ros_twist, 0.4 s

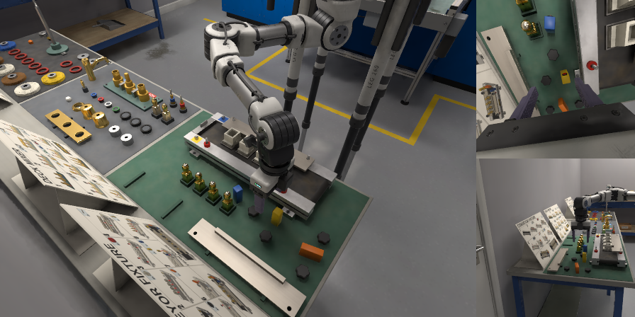R 747 132 133, 0 0 -100, -100 3 0, 73. Base. Camera 1120 324 715, -54 -42 -73, -61 79 0

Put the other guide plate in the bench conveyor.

twist: {linear: {x: 0.160, y: 0.117, z: -0.008}, angular: {x: 0.01, y: 0.01, z: 0.00}}
gripper: {position: 0.073}
cmd_vel: {linear: {x: 0.000, y: 0.000}, angular: {z: 0.000}}
